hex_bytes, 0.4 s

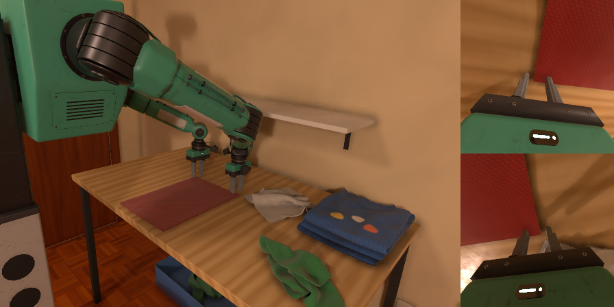R 49 554 1194, -3 100 -3, 68 4 73, 36. L -134 557 1359, -4 100 -3, -68 -5 -73, 36. Base. Camera 584, 1 32 95, 100 -4 0

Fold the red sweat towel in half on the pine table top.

8048058A88097FD801AB28047FE8A47DE7F87FFAD4800800800
